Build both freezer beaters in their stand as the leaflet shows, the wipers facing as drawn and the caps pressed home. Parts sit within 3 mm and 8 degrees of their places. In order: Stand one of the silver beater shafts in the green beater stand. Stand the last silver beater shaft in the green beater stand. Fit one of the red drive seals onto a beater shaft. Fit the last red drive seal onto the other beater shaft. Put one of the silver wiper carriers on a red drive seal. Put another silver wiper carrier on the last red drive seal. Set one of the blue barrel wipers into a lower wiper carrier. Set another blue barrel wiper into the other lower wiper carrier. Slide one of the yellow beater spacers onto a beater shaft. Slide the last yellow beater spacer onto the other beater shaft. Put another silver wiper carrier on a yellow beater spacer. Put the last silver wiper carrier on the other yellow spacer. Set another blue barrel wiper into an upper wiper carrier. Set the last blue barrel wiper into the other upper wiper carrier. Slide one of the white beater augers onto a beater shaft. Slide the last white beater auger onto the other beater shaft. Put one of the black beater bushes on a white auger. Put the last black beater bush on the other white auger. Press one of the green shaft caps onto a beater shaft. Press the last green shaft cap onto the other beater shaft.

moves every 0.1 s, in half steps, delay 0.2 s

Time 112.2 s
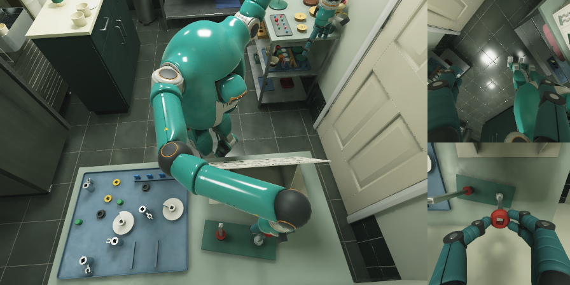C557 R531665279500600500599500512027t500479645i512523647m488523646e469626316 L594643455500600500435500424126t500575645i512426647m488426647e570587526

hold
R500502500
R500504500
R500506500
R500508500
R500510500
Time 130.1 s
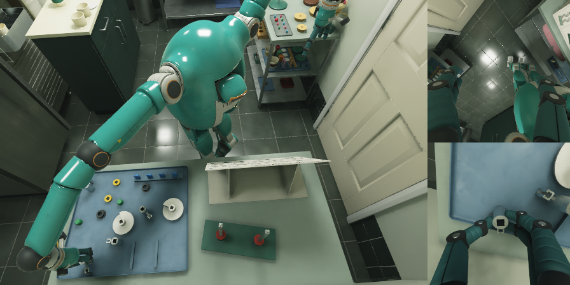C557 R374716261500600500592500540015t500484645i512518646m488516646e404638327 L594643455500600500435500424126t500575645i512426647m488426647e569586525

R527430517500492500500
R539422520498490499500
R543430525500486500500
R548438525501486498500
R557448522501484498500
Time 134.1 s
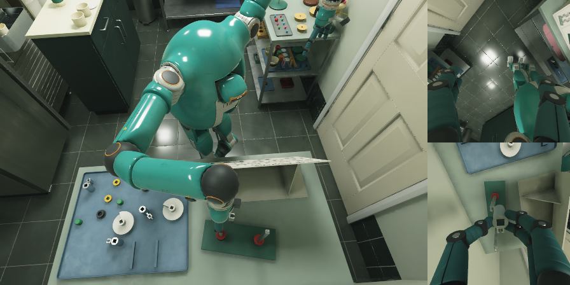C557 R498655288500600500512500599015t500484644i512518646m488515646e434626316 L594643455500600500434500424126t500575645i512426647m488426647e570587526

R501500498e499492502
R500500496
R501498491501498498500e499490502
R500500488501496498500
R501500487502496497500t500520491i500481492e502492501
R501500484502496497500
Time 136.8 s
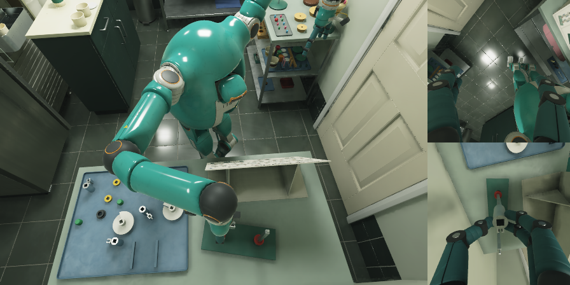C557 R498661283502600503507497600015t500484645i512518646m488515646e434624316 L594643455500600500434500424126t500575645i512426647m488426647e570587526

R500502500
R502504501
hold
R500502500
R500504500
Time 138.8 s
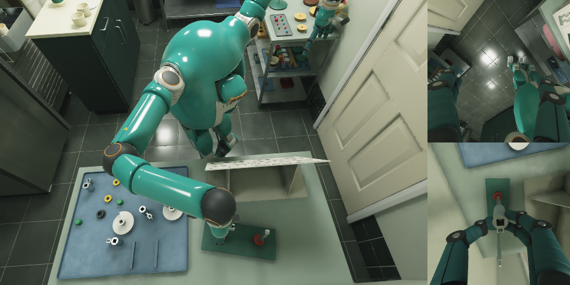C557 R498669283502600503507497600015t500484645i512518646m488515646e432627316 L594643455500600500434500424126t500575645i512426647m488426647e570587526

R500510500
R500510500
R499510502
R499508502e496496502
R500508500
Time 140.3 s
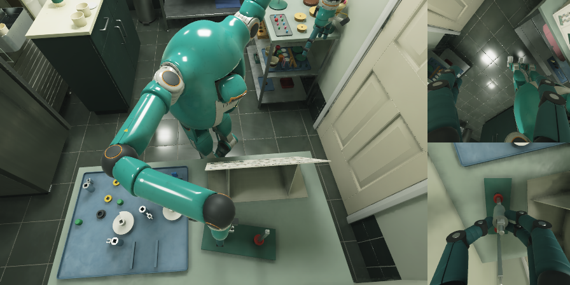C557 R498678283502600503507497600015t500484645i512518646m488515646e431629316 L594643455500600500434500424126t500575645i512426647m488426647e570587526

R499508502
R499510502
R498510499
R500510500
R500510500
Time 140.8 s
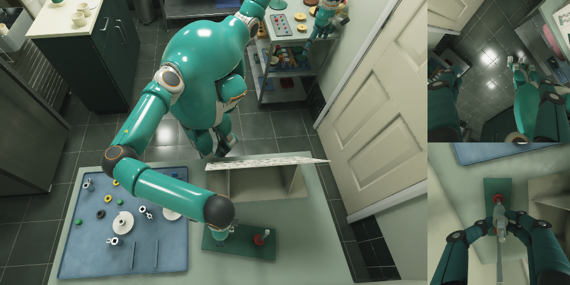C557 R498681283502600503507497600015t500484645i512518646m488515646e431630316 L594643455500600500434500424126t500575645i512426647m488426647e570587526

R500510500
R500510500
R500510500
R500508500
R500508500
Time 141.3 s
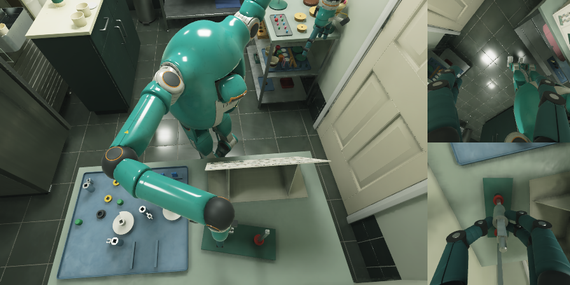C557 R498684283502600503507497600015t500484645i512518646m488515646e430631316 L594643455500600500434500424126t500575645i512426647m488426647e570587526

R502508501
R500510500
R500510500
R500510500
R500510500
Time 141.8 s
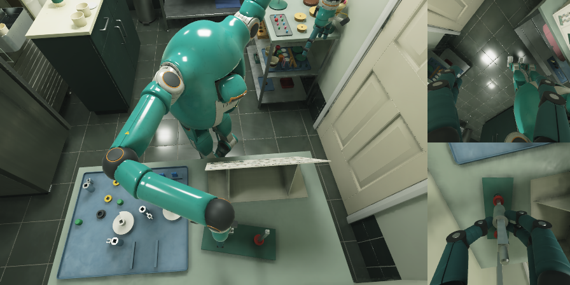C557 R498687283502600503507497600015t500484645i512518646m488515646e430632316 L594643455500600500434500424126t500575645i512426647m488426647e570587526

R500508500
R500502500
hold
hold
R500500500t500510496i500490496m500491497
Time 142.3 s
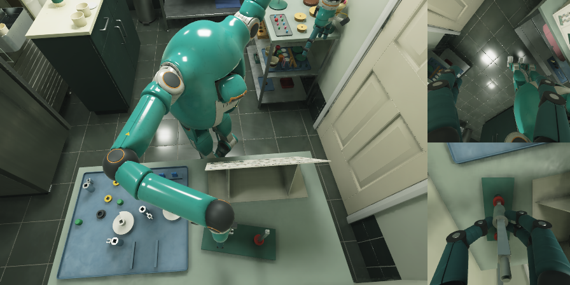C557 R498689283502600503507497600015t500484645i512518646m488515646e430633316 L594643455500600500434500424126t500575645i512426647m488426647e570587526

Rt500501500i500499500m500499500
Rt500499500i500501500m500501500
R500498500t500498500i500503500m500503500
Rt500497499i500504499m500504499
Rt500492500i500508500m500509500
Rt500491500m500510500
hold
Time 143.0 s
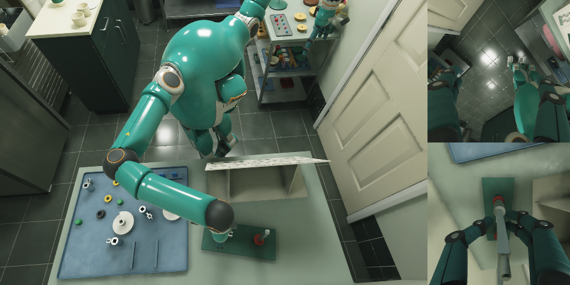C557 R498689283502600503507497600022t500480645i512521646m488519646e430633316 L594643455500600500434500424126t500575645i512426647m488426647e570587526

Rt500496500
hold
hold
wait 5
R487492501
R475484503
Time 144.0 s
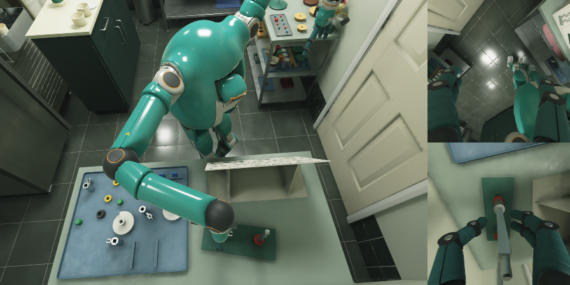C557 R498689283502600503507497600039t500471645i512527646m488528646e430633316 L594643455500600500434500424126t500575645i512426647m488426647e570587526

R460478503
R447478505
R433486505
R424496509
R420504514500506500500
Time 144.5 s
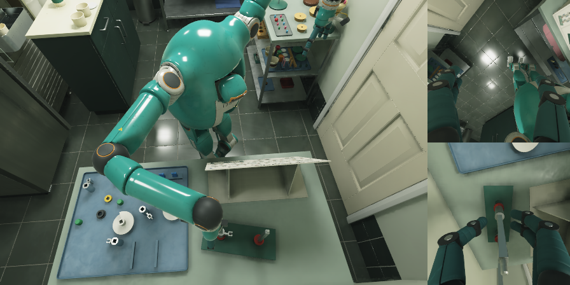C557 R488685284502600503507497600039t500471645i512527646m488528646e420627320 L594643455500600500434500424126t500575645i512426647m488426647e570587526

R421510517500512500500
R421516524499518502500
R421520528499522502500
R423522529502524501500
R424524528502524501500
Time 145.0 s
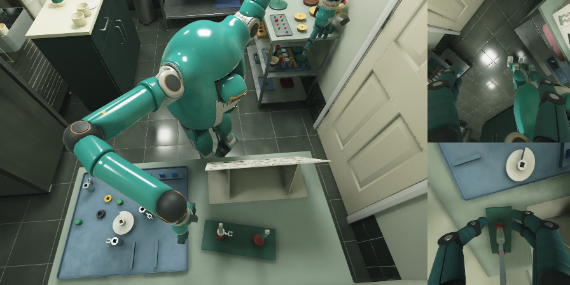C557 R466687289502600501518498598039t500471645i512527646m488528646e404615333 L594643455500600500434500424126t500575645i512426647m488426647e570587526

R425526529499524502500e471460550
R427526530499524502500
R426524527500524500500
R423522525500524500500
R422522527499524502500
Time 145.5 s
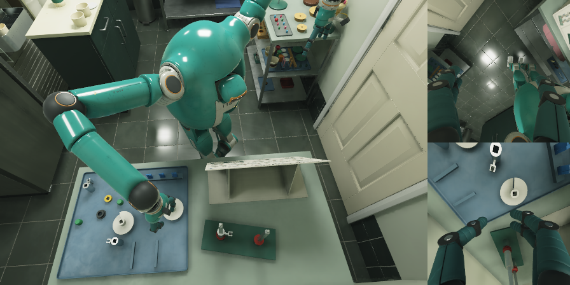C557 R445694297501600501540499592039t500471645i512527646m488528646e397604346 L594643455500600500435500424126t500575645i512426647m488426647e570587526

R423522529501524503500
R424522530501524503500
R426526527499522502500
R448536519500516500500
R475546510500508500500
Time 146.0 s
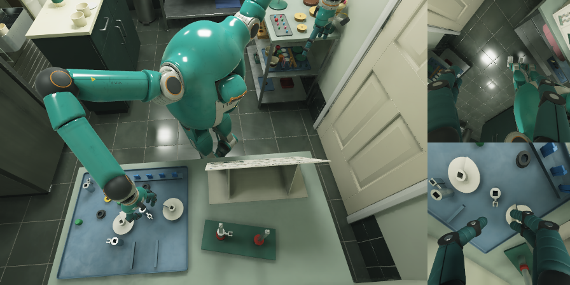C557 R424701304500600500560500580039t500471645i512527646m488528646e394597356 L594643455500600500434500424126t500575645i512426647m488426647e570587526

R493544503
R502534501
R500518500
hold
R500500500
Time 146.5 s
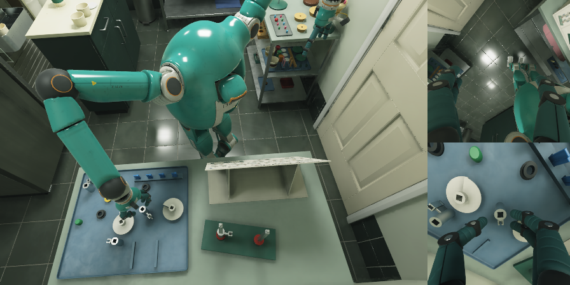C557 R419711306500600500564500577039t500471645i512527646m488528646e395599353 L594643455500600500435500424126t500575645i512426647m488426647e570587526

hold
hold
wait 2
R503506499
R503512499
R503514499
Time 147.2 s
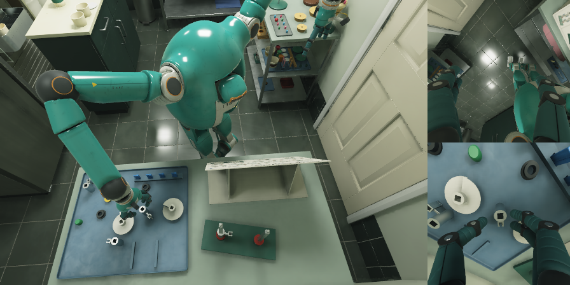C557 R419711306500600500564500577039t500471645i512527646m488528646e395599352 L594643455500600500434500424126t500575645i512426647m488426647e570587526

R503516499
R502520501
R500522500
R498518499
R500514500
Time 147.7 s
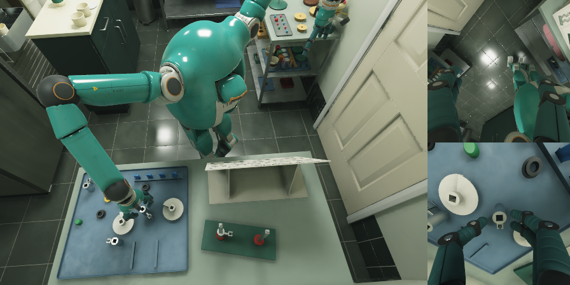C557 R420716306500600500564500577039t500471645i512527646m488528646e396602349 L594643455500600500434500424126t500575645i512426647m488426647e570587526

R500508500
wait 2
Rt500503500i500496500m500496500
Rt500504500m500495500
Ri500496500
Rt500504500i500496500m500495500
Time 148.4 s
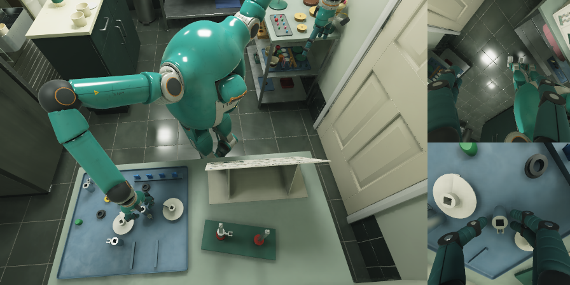C557 R420719306500600500564500577036t500473645i512526646m488526646e396603348 L594643455500600500434500424126t500575645i512426647m488426647e570587526

Rt500504500i500496500m500495500
Rt500504500i500496500
Rt500504500i500496500m500495500
Rt500504500i500496500m500495500
Rt500504500i500496500
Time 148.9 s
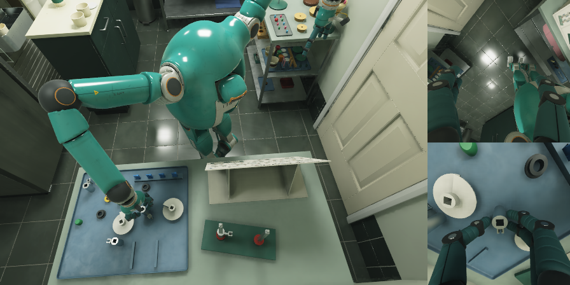C557 R420719306500600500564500577022t500480645i512519646m488518646e396603348 L594643455500600500434500424126t500575645i512426647m488426647e570587526

Rt500501500i500501500m500499500
Rt500507498i500494498m500494498
Rt500516493i500488495m500487495
Rt500519492i500485495m500485494
Rt500514494i500488496m500488495
Rt500514494i500488496
Rm500488496
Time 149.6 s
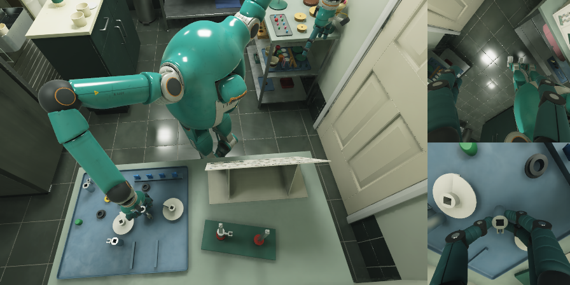C557 R420719306500600500564500577016t500483645i512517646m488515646e396603348 L594643455500600500434500424126t500575645i512426647m488426647e570587526

hold
R500496500
R500486500
R501470498
R503448499
R506434501t500516494i500487496m500487495
R526430500500496500500t500518492i500485495m500485494
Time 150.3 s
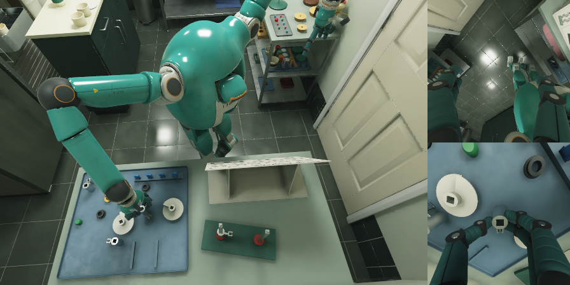C557 R420714306500600500564500577016t500483645i512517646m488515646e395600352 L594643455500600500434500424126t500575645i512426647m488426647e570587526

R547432496500492500500t500520491i500483494m500483493
R558434494502490501500t500521490i500483493
R559436492502490501500i500483493
R556434493500490500500
R556434493501490498500
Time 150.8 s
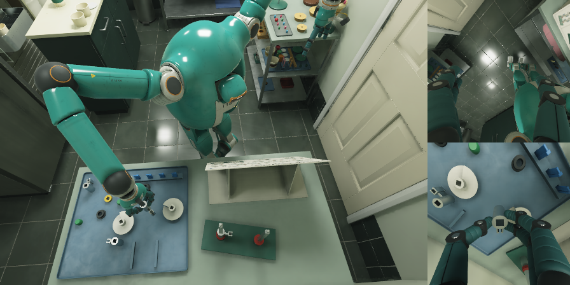C557 R430695305500600500559500581015t500483645i512517646m488515646e395596356 L594643455500600500434500424126t500575645i512426647m488426647e570587526

R560434495501490498500
R559434497500490500500
R559432497500490500500
R563434494500490500500
R567442495500488500500
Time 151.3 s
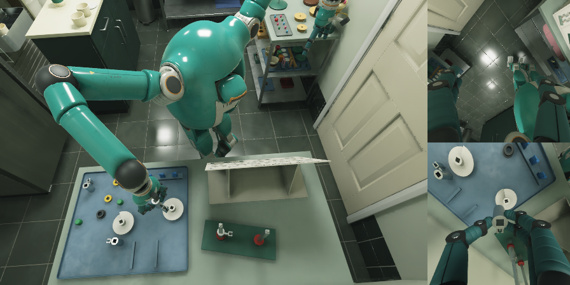C557 R446677304500600500551500586015t500483645i512517646m488515646e395597353 L594643455500600500434500424126t500575645i512426647m488426647e570587526

R569452491500488500500
R574462487501488498500
R578470488501486498500
R580472486500486500500
R580470486500486500500
